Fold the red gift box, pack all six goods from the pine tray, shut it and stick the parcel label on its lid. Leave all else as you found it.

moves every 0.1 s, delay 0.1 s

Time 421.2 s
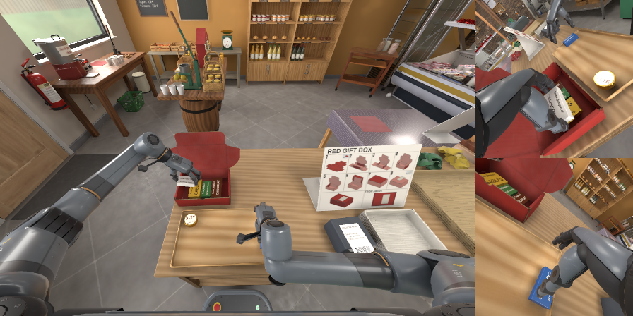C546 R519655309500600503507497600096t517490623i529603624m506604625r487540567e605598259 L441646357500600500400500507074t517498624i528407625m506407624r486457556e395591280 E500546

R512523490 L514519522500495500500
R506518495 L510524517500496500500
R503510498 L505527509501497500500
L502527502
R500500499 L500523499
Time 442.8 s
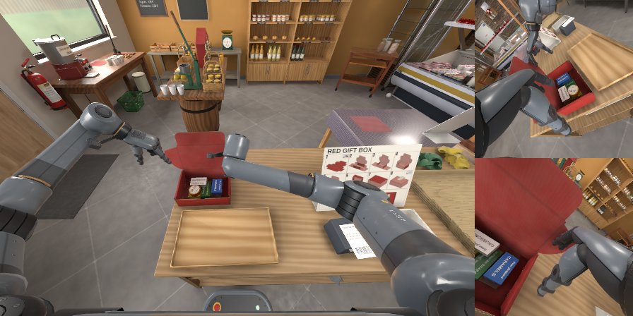C546 R491632369500600501498499600092t516492623i528600625m506601625r487540567e572590297 L413617359499600500401499489066t518508624i529395624m506457574r487460566e383577275 E500546

hold
hold
L506492504500496500500
L513483510499492501500
L519475515499490503500
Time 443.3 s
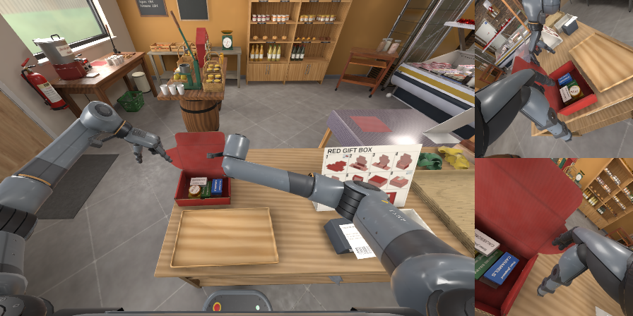C546 R491632369501600501498499600092t516492623i528600625m506601625r487540567e572590297 L415614360499600500401499485071t517513622i529395624m506456575r487460566e383577275 E500546

L523470517499488503500
L525469518500486503500e508491515
L526471519500486503500
L528476519499488503500
L532483519499490503500
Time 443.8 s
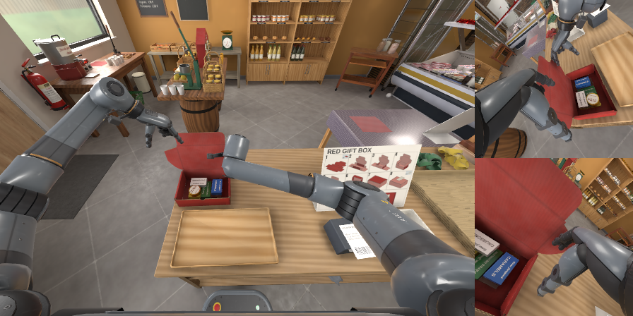C546 R491632369500600501498499600092t516492623i528600625m506601625r487540567e571590297 L428599370494600497408493462071t517513622i529395624m506456575r487460566e387572283 E500546

L536487520499492503500
L537490519499492503500
L536494519499492503500
L534499519499494502500
L528509517500496501500
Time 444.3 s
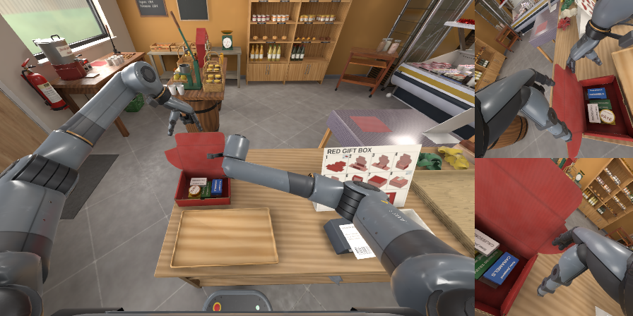C546 R491632369500600501498499600092t516492623i528600625m506601625r487540567e571590297 L447594381489599492416486448071t517513622i529395624m506456575r487460566e398566296 E500546

L520519514
L511522508501499500500
L503520502
L500512499
hold
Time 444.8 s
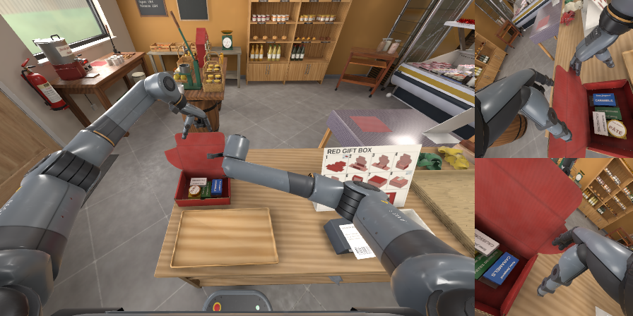C546 R491632368500600501498499600092t516492623i528600625m506601625r487540567e572590297 L455604386488599492417486445071t517513622i529395624m506456575r487460566e406568300 E500546

hold
hold
hold
hold
L500499496
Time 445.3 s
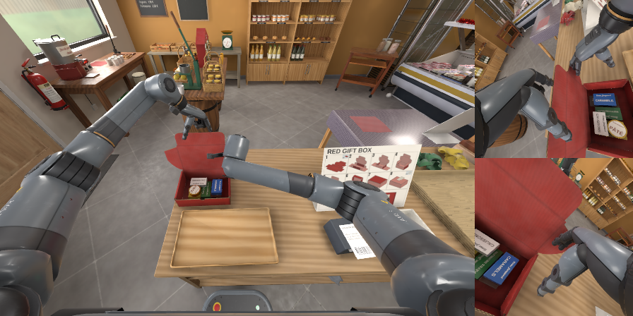C546 R491632369500600501498499600092t516492623i528600625m506601625r487540567e571590297 L455604386488599492417486446071t517513622i529395624m506456575r487460566e406568300 E500546

L501498492
L500499489501500498500
L500500486502500496500
L499501485503500496500
Rm500501499 L499502486503500496500
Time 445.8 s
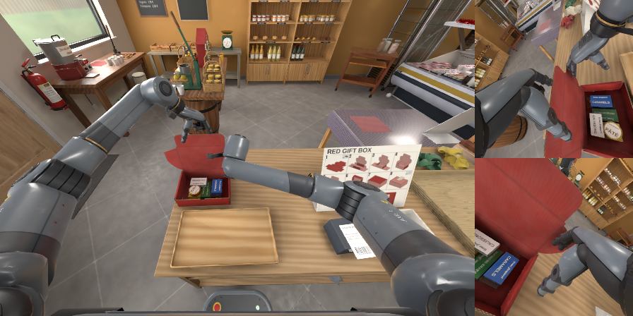C546 R491632368500600501498499600091t516492623i528600625m506600625r487540567e571590297 L455603381492600494417490445071t517513622i529395624m506456575r487460566e401570297 E500546

Rm500502499 L500504486502500495500
L500506486502500495500
L500508486503501496500
Rm500503499 L499510486503501496500
L500511488502501496500
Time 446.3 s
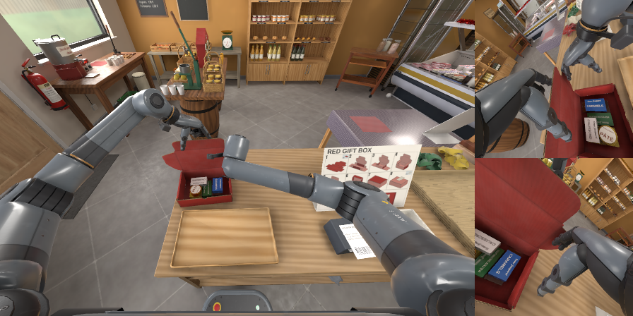C546 R491632368500600501498499600091t516492623i528600625m506600625r487540567e571590297 L455606373501600501417502445071t517513622i529393623m506456575r487460566e392577287 E500546

L500513490502501496500
L500514491502500497500
Rm500504500 L499516491502500497500i500503501
L499516493502501497500
L500516494501501497500i500505502
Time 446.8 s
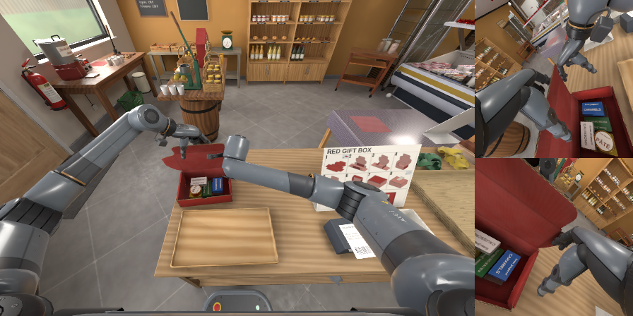C546 R491632368500600501498499600092t516492623i528600625m506601625r487540567e571590297 L455612369509599506418510444072t517513622i529392623m506456575r487460566e389581280 E500546

L500516496501501497500i499506502
Ri500501499 L500516496502501498500
Ri500502498 L500513497501501499500i499506502
Rm500500499 L500512498500501499500i499506502
Ri501506498m500498500 Lt499500500
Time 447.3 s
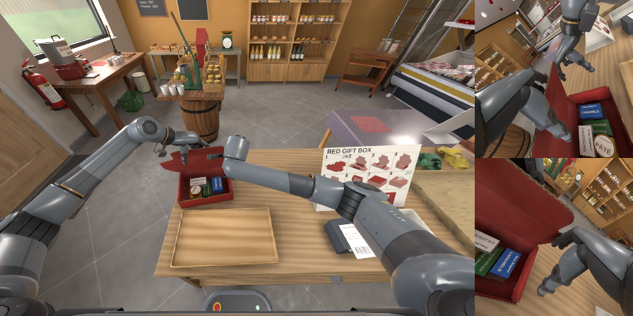C546 R491633368501600501498499600091t516492623i528596625m506604624r487540567e572590297 L455617367515598510419518445072t518513622i529392623m506456575r487460566e388586276 E500546

Ri501507498 Li499508503
Ri501507498 L500508499499502502500t499500500
Ri501507498 Li499509503
Li499510503
Ri501507498
Ri501506499 L500507499i499511503e502503503
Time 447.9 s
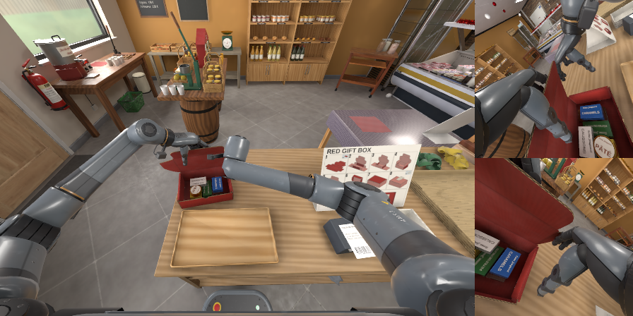C546 R491633368500600501498499600092t516492623i528600624m506602624r487540567e572590298 L455618367516598511419520444073t517514622i529392623m506456575r487460566e388587275 E500546

L501503500498502504500t499499500e503500505
L502499501497501505500
Ri500502499 L503494504496499506500t499498500i499511503
Ri500501499 L503489505495499506500t499498501
Ri500500499 L503485505495499506500
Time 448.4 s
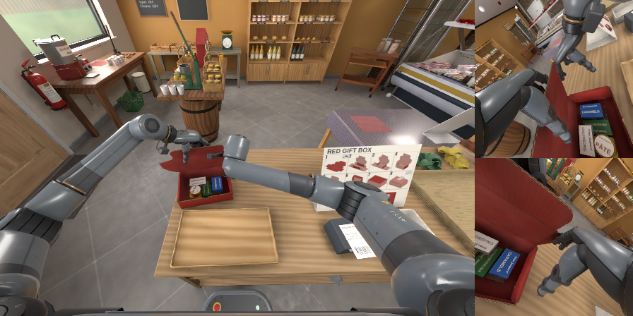C546 R491632368500600501498499600094t516492623i529604624m506602624r487540567e572590297 L456615368511599508420513442069t517513621i529398625m506456575r487460566e388585277 E500546

L504483504496498506500i500504501
Ri500499500 L507483503496499506500i500501500
L508484502496500506500t500501500
Ri500498501 L508486502496500505500t501501500
L508487502496500505500t501501500
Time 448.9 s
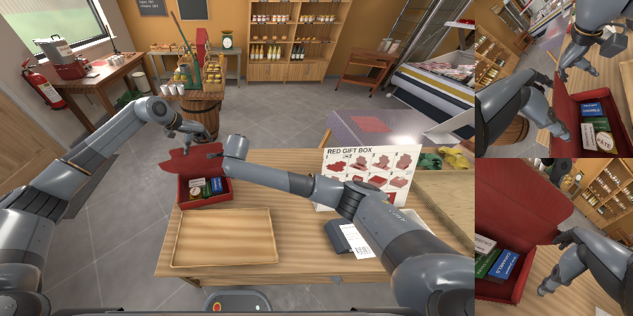C546 R491632369500600501498499600093t516492623i529603624m506602624r487540567e571590297 L459607370500600500420500439066t516512622i528404626m506456575r487460566e391578285 E500546

L506490501497501504500
L504492501498501503500
hold
L501499499i500501500
hold
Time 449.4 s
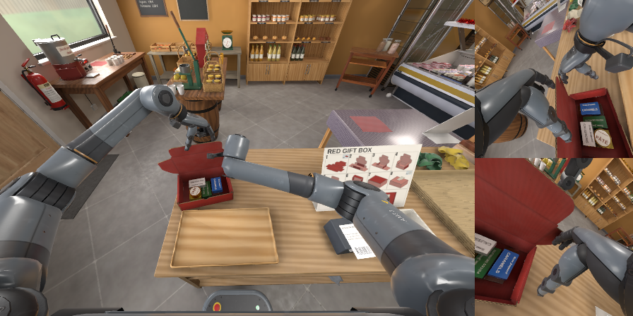C546 R491632369500600501498499600093t516492623i529601624m506602624r487540567e571590297 L461603370494600495420493440067t517513622i528403626m506456575r487460566e395573290 E500546

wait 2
Li500501501
L501500498i500502501
L502501496
L503502493
L504502490i500500499
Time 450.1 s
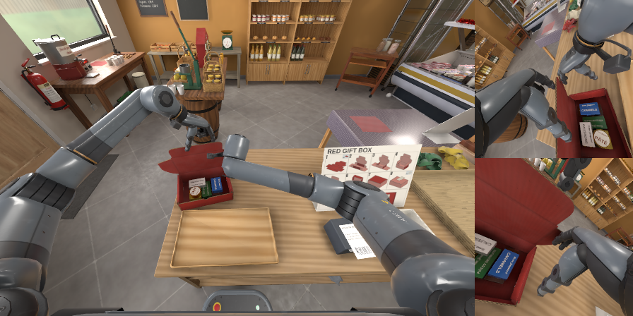C546 R491632369500600501498499600093t516492623i529601624m506602624r487540567e571590297 L461603370495600495420493440066t517513622i528405626m506456575r487460566e394574290 E500546

L504503488
L504504487501500499500i500498500
L503505487
Ri500501500 L503506488500500498500
L503507490501501498500
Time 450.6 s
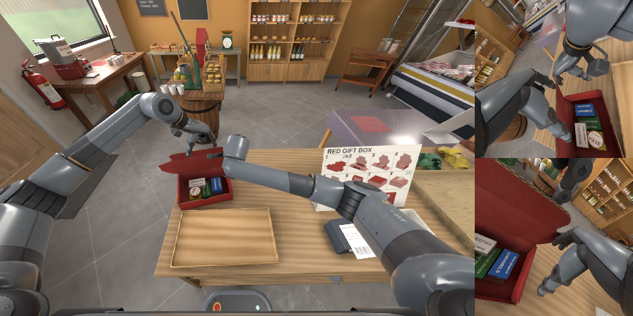C546 R491632368500600501498499600092t516492623i528599625m506601624r487540567e572590297 L463605364495600497421494439066t517513622i528404626m506456575r487460566e391575286 E500546

Ri500503499 L503509490501501498500i500499499
L502511490501501498500i500498499
L501510492501501498500
Ri500504499 L501509493501501498500i500498500
L501508494501501498500i500499500
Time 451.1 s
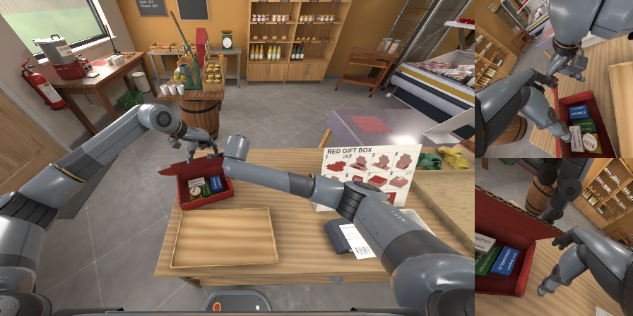C546 R491633368500600501498499600092t516492623i528599625m506601624r487540567e572590297 L464609359499600500421499439067t517513622i528402625m506456575r487460566e388578281 E500546

Ri500504499 L501506496
hold
Ri500504499
hold
Li500501500
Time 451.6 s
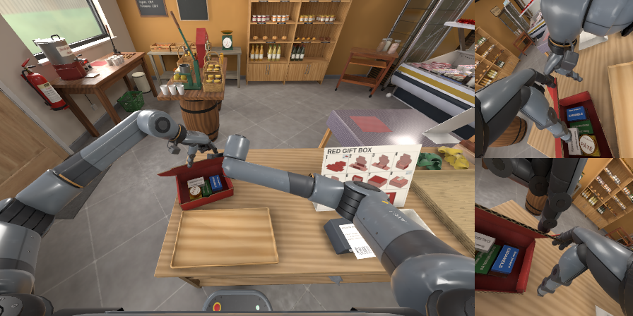C546 R491632368500600501498499600093t516492623i529601625m506601624r487540567e572590297 L464611358501600501420502439068t517513622i528401625m506456575r487460566e387579279 E500546

R502497500500499501500 L500500499
R507494500501497505500i500502499 L498498500
R511492501502495509500 L497496500
R513490501503494511500i500501499 L496494500
R512489501503494512500 L495493500i500503501
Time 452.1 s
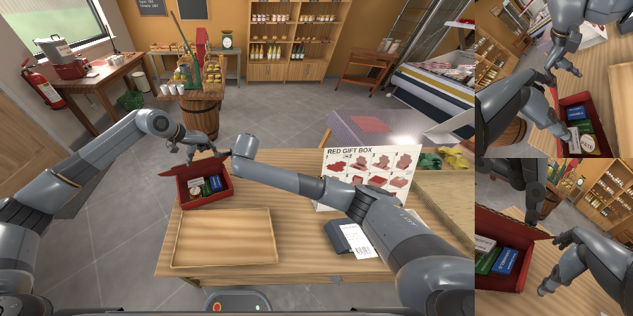C546 R494630368491600502493497600093t516492623i529602624m506601624r487540567e577591295 L463610357501600501420501440068t517513622i528400625m506456575r487460566e387579279 E500546

R509490502503494513500 L494493500500500500500i500504501
R506491503504493514500i500500501 L493494501
R504492503504493514500i500499501 L494494502
R504493503503494513500 L494493502
R505493503503494513500i500498500 L494493502
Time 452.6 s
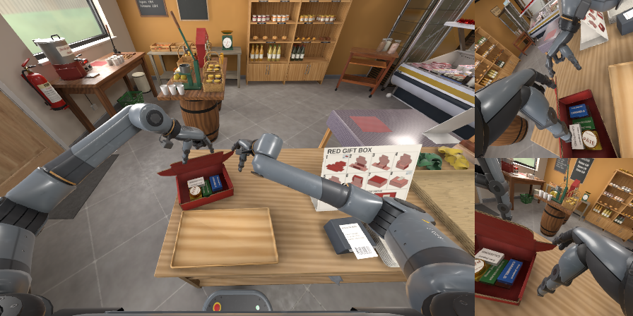C546 R497625370466594506482487598093t516492623i529602625m506601624r487540567e589592287 L460606358501600501420502440067t517513622i528403626m506456575r487460566e386577278 E500546

R504493503503493514500 L494494503
R501495504503493514500 L493494503
R499497506503494513500 L493494502
R496497506503494513500 L493495502500501501500
R495498506503493514500e505494502 L494494503i501495499
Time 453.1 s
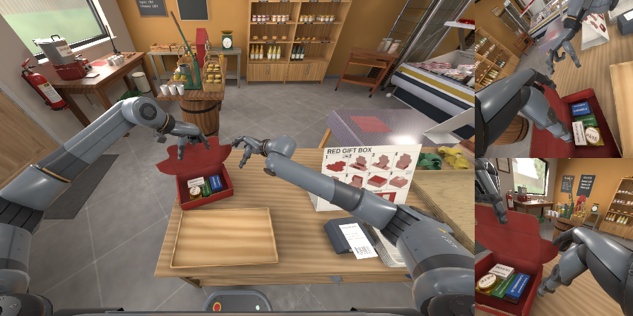C546 R497621373443582506475476594092t516492623i529601625m506601624r487540567e594593282 L456603360501600501420501440066t517513622i528404626m506456575r487460566e385576278 E500546

R495499506503493514500e505489506 L494494503i501492498
R496499506503494512500e504484509 L495494502i501492498
R494498505503494511500e503473515 L495494502
R493499504503494511500 L495495501499500501500
R495500504502496510500 L496496501i500499500
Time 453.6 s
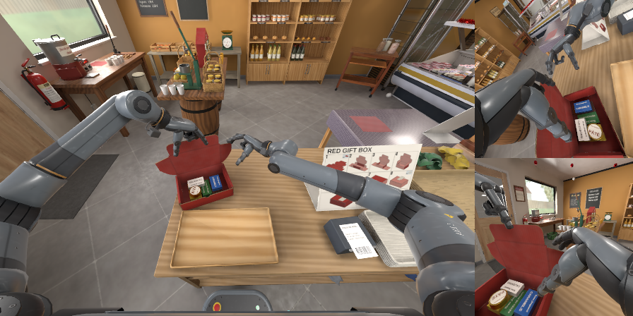C546 R493619375424565501470464588092t516492623i529601625m506601624r487540567e596584286 L453600361500600500420501440071t517513622i529395624m506456575r487460566e384574279 E500546

R503499508502498508500e489450526 L496497501
R502499506502497507500e487473517 L496496501
R499499503501496507500 L496496501
R498499501501497506500 L496497501
R498500500501498503500
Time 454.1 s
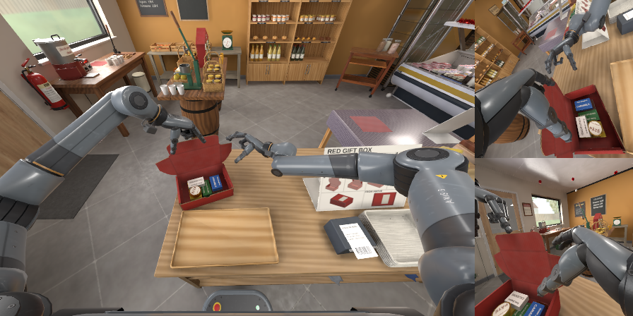C546 R492619378415553499471456585092t516492623i529601625m506601624r487540567e591564299 L451598362500600500420500440071t517513622i529394624m506456575r487460566e384573279 E500546

R499500500500499501500
hold
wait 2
Ri500501500r500500501
Rt501498500i500503500m500502501r500499513
Rt501496499i500504499m500504500r500513540
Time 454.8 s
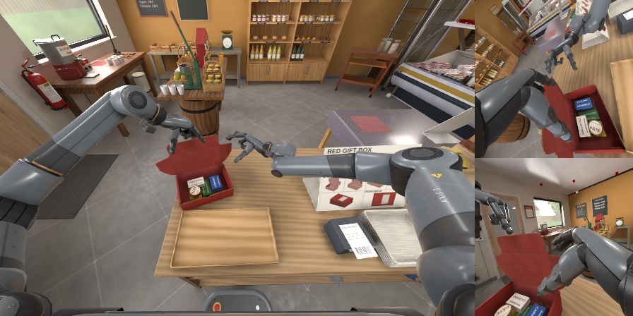C546 R492618378414552498471455584093t516492623i529602624m506601624r487540568e590564299 L450598362500600500420500440071t517513622i529395624m506456575r487460566e384573279 E500546

Rt500496499i500504499m500505500r497544552
Rt500497499r495560539
Rr496549515
Rr497528500
Rr499513498
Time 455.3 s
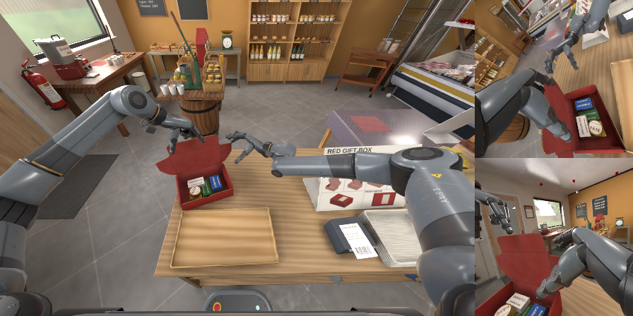C546 R492618378414552498471455584096t517487622i529607623m506607625r483598623e590564299 L450598362500600500420500440071t517513622i529395624m506456575r487460566e384573279 E500546

R499500501t500502501i500497501m500497500r500501498
R497498506496500499500t500508502i499492502m500492500r501491499
R495495511492500497500t500512502i499489501m500488500r501489500
R493494517488499496500t500513501i499488500m500488500r501488500
R490494521485499495500i499490499m500488500r501488500
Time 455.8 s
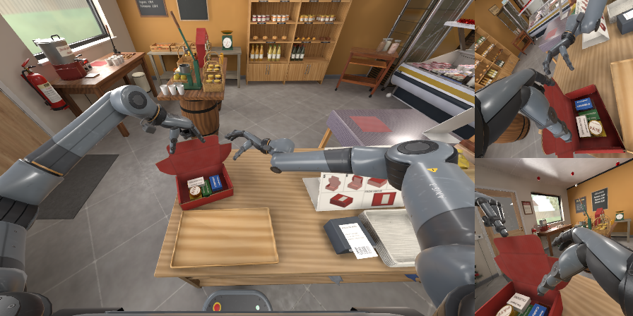C546 R490617381416554493469463588084t517495624i528596625m506597625r483595621e587561301 L450598362500600500420500440071t517513622i529395624m506456575r487460566e384573279 E500546

R487496521486500495500i499489500m500488500r501489500
R484501516488500495500i499487500m500488500r501489500
R480507509492500496500t500503498i499494500m500494500r500495500
R477510503495501498500t500508499i500495500m500495500r500496500
R478513498t500511500i500497500m500497500
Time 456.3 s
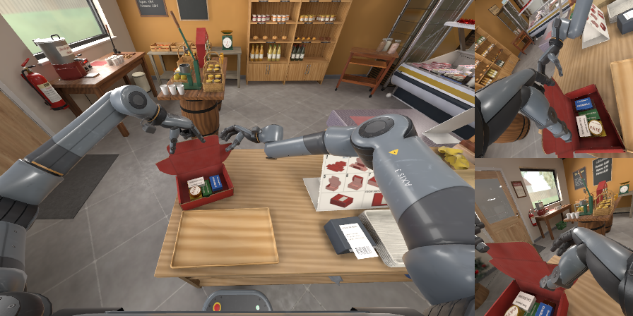C546 R482618389421557480466486593059t517505624i527581625m506581625r484580621e570553309 L450598362500600500420500440071t517513622i529395624m506456575r487460566e384573279 E500546

R481513496t500503500
R485511496500500500500t500514499i499490499m500494499
R489508496t500503500i500499500m500499500
R493503498t500511499i500496500m500497500
R498501499t500497500i500505500m500502500
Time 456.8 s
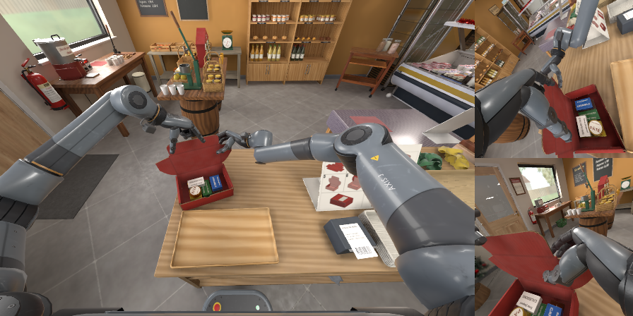C546 R473624387421557479466487593041t517518623i526574624m506576624r485579621e563558310 L450598362500600500420500440071t517513622i529395624m506456575r487460566e384573279 E500546

hold
Rm500502500
Rt500503500i500497500m500497500r500497500
Rt500505500m500495500r500495500
Ri500496500r500495500
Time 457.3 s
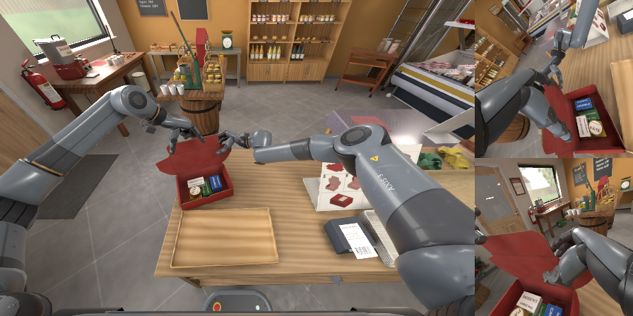C546 R473624387421557479466487593042t517518623i526576624m506576624r485577621e563559310 L450598362500600500420500440071t517513622i529395624m506456575r487460566e384573279 E500546

Rt500504500i500496500m500495500r500495500
Rt500503500i500496500m500496500r500495500
Rt500503500i500496500m500496500r500495500
Rt500503500i500496500m500496500r500495500
Rt500503500i500496500m500496500r500495500
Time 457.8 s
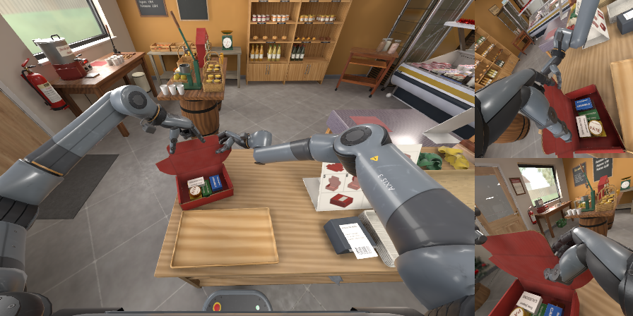C546 R473624387421557479466487593030t517523623i526570624m506569624r485569621e563559310 L450598362500600500420500440071t517513622i529395624m506456575r487460566e384573279 E500546

Rt500504500i500496500m500496500r500495500
Ri500496500m500495500r500495500
Rt500504500i500496500m500496500r500494500
Rt500504500i500496500m500495500r500494500
Rt500504500i500496500m500495500r501494500
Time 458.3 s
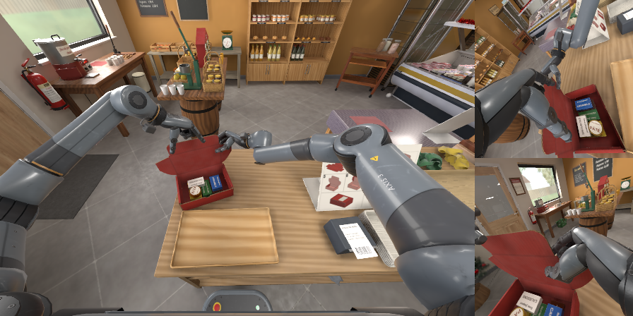C546 R473624387421557479467487593018t517528623i525564624m506562624r486561621e563559310 L450598362500600500420500440071t517513622i529395624m506456575r487460566e384573279 E500546

Rt500504500i500496500m500495500r501494500
Rt499504500i500496500m500495500r501494500
Rt499504500i500496500m500495500r500495500
Rt500504500i500496500m500495500
Rt500504500i500496500m500496500
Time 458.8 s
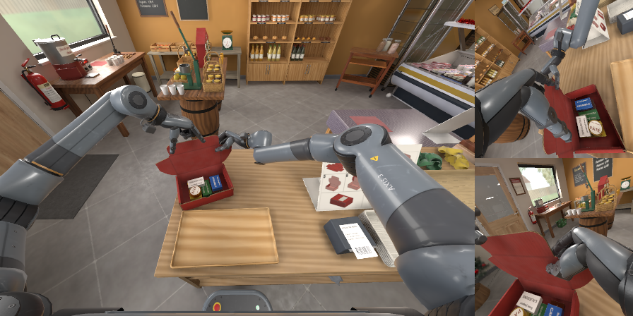C546 R473624387421557479467487593005t517534623i524558624m506555625r487553622e563559310 L450598362500600500420500440071t517513622i529395624m506456575r487460566e384573279 E500546

Rt500501500i500496500
Rt500499500i500495500m500499500
Rt502514495i500494497m500496498r500496498
Rt504528488i499488494m500492496r500495498
Rt505537481i499483490m500489494r500494497
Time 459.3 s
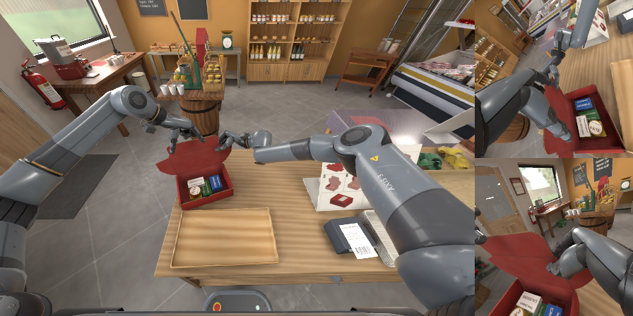C546 R473624387421557479466487593000t517536623i524552624m506552625r487552621e563559310 L450598362500600500420500440071t517513622i529395624m506456575r487460566e384573279 E500546

hold
Rm500488493r501493497
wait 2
R504499499500501500500 L503499501
R507499498500503500500 L506498502500501501500
R510500497499504500500 L509498504
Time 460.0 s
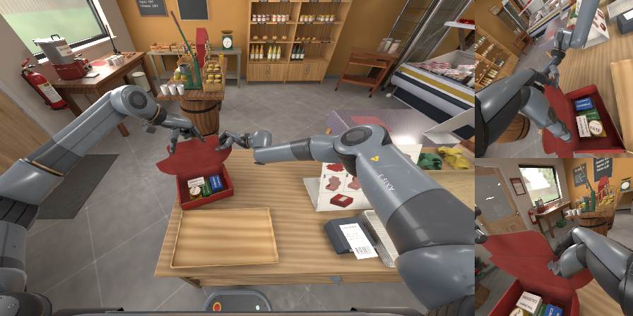C546 R473624387421557480467487593000t516538623i524551623m506552624r487551621e564559310 L451598362500600500420500440071t517513622i529395624m506456575r487460566e385573279 E500546

R511500496499504500500 L512498505499501501500
R511500496500504500500e517501495 L512499505
R511500496500504500500e517503495 L512499505499500501500
R511500496500504500500e520509492 L511498505499501501500
R511500495500504500500e521514490 L511498505500501502500
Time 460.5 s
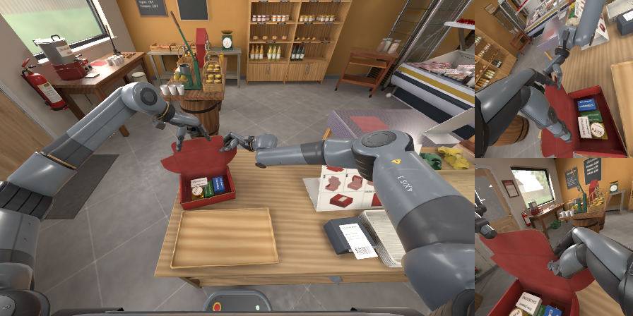C546 R478624386419557486474487596000t516538622i524552623m506551624r487551621e574561307 L456597365498600498419497442071t517513622i529395624m506456575r487460566e389572285 E500546

R510500495499504500500e521522487 L511497505500501501500
R510499495499504500500e521529483 L510498505499501501500
R510499494500503500500e518535480 L511498505
R511499495500504500500e515536479 L511498506500500501500
R511499496500504500500e511531480 L511499505499501501500
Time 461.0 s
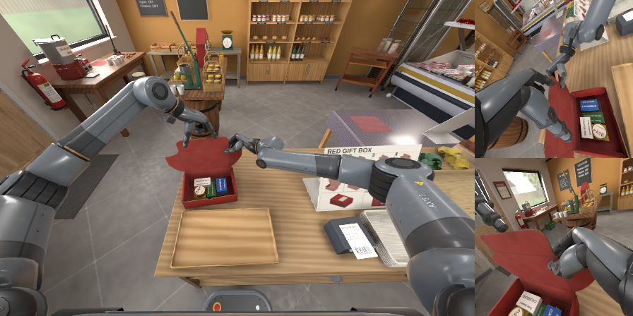C546 R485624383418557492482487597000t516538622i524552623m506551624r487550621e587579296 L463596368495600497418494443071t517513622i529395624m506456575r487460566e394571291 E500546

R511499496500504500500e508525482 L511499505499501501500
R510500495500504501500e506521483 L511499505500501501500
R510500495500504501500e506518484 L510498505500501501500
R510500495500504500500e506516485 L510498505499501501500
R511500495500504500500e505514485 L511498505499500502500
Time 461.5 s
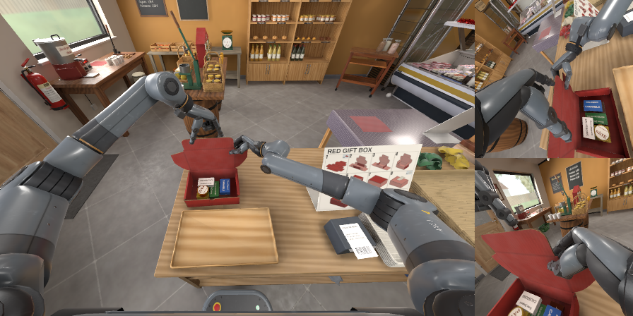C546 R490624381418557499489487599000t516538622i524552623m506551624r487550621e590588289 L468595371493600496417492445071t517513622i529395624m506456575r487460566e399570295 E500546

R510500495500504500500e505512486 L511498505
R509500495500504500500 L511498505500501501500
R508500496500503500500t506533482 L508499503
R506500498 L505499502
R503500499500501500500 L502500501500500500500
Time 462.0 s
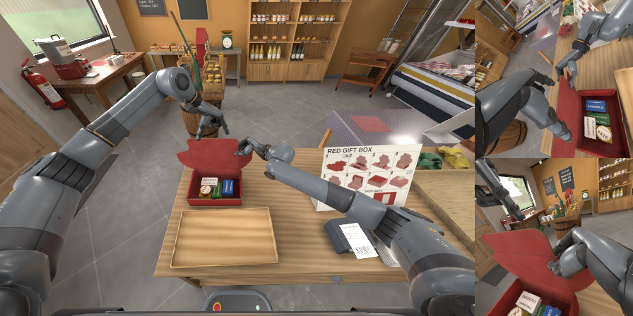C546 R496624379418558505497487599000t517539622i524552623m506551624r487550621e592595281 L473594373491599494417489446071t517513622i529395624m506456575r487460566e404568300 E500546

L501500501
hold
hold
L500504499
L501508499
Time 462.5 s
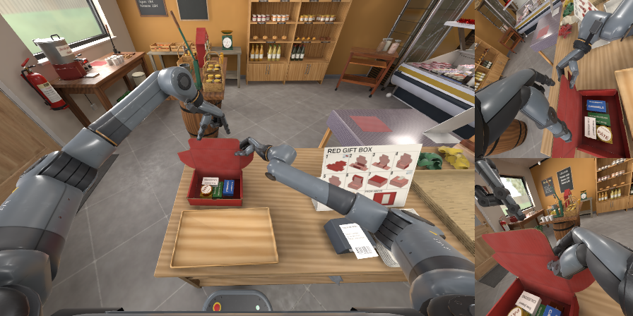C546 R496624379418557506497487599000t517539622i524552623m506551624r487550621e592596281 L474594374491599494417489446071t517513622i529395624m506456575r487460566e405568300 E500546

L502512500
L502514500500501500500
L502513498
L502510495
L501506490501500499500
